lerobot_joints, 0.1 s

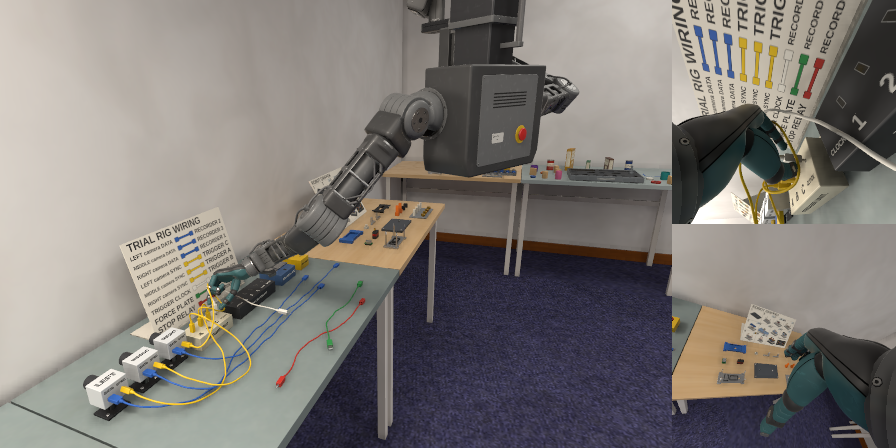R joints 113 89 -75 130 -89 91 -140, 399 -352 622, 0 0 -100, 100 0 0, 96, tips 15 -12 123, 21 106 124, 4 106 125, -13 107 122. L joints 8 45 -29 69 -22 -67 59, 445 643 78, -27 67 -69, -83 -52 -19, 14, tips 20 -27 124, 15 -67 125, 6 -44 72, -10 -40 66. Torso joints 566. Base. Camera -694 1004 681, 77 -56 -30, -60 -80 -4
{"right_j1.pos": 112.8, "right_j2.pos": 89.2, "right_j3.pos": -74.8, "right_j4.pos": 129.7, "right_j5.pos": -89.5, "right_j6.pos": 90.9, "right_j7.pos": -139.5, "right_grip.pos": 100, "right_thumb_x.pos": 14.9, "right_thumb_y.pos": -12.1, "right_thumb_z.pos": 123.1, "right_index_x.pos": 21.1, "right_index_y.pos": 105.7, "right_index_z.pos": 124.2, "right_middle_x.pos": 3.9, "right_middle_y.pos": 106.3, "right_middle_z.pos": 125.3, "right_ring_x.pos": -12.5, "right_ring_y.pos": 106.7, "right_ring_z.pos": 121.6, "left_j1.pos": 8.1, "left_j2.pos": 44.6, "left_j3.pos": -29.4, "left_j4.pos": 68.6, "left_j5.pos": -22.3, "left_j6.pos": -66.8, "left_j7.pos": 59.4, "left_grip.pos": 14, "left_thumb_x.pos": 19.5, "left_thumb_y.pos": -26.5, "left_thumb_z.pos": 124.2, "left_index_x.pos": 15.1, "left_index_y.pos": -66.8, "left_index_z.pos": 124.7, "left_middle_x.pos": 6.3, "left_middle_y.pos": -44.0, "left_middle_z.pos": 72.4, "left_ring_x.pos": -9.8, "left_ring_y.pos": -39.9, "left_ring_z.pos": 66.1, "t1.pos": 565.7, "forward.pos": 0.0, "left.pos": 0.0, "turn_left.pos": 0.0}

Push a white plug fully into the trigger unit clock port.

{"right_j1.pos": 112.8, "right_j2.pos": 89.1, "right_j3.pos": -74.8, "right_j4.pos": 129.7, "right_j5.pos": -89.5, "right_j6.pos": 90.8, "right_j7.pos": -139.5, "right_grip.pos": 100, "right_thumb_x.pos": 14.9, "right_thumb_y.pos": -12.0, "right_thumb_z.pos": 123.1, "right_index_x.pos": 21.1, "right_index_y.pos": 105.6, "right_index_z.pos": 124.3, "right_middle_x.pos": 3.9, "right_middle_y.pos": 106.3, "right_middle_z.pos": 125.3, "right_ring_x.pos": -12.6, "right_ring_y.pos": 106.7, "right_ring_z.pos": 121.6, "left_j1.pos": 8.3, "left_j2.pos": 46.0, "left_j3.pos": -28.3, "left_j4.pos": 70.5, "left_j5.pos": -18.1, "left_j6.pos": -67.5, "left_j7.pos": 54.6, "left_grip.pos": 0, "left_thumb_x.pos": 18.5, "left_thumb_y.pos": -58.5, "left_thumb_z.pos": 112.2, "left_index_x.pos": 20.1, "left_index_y.pos": -38.8, "left_index_z.pos": 113.7, "left_middle_x.pos": 6.3, "left_middle_y.pos": -44.0, "left_middle_z.pos": 69.4, "left_ring_x.pos": -9.8, "left_ring_y.pos": -39.9, "left_ring_z.pos": 63.2, "t1.pos": 565.8, "forward.pos": 0.0, "left.pos": 0.0, "turn_left.pos": 0.0}
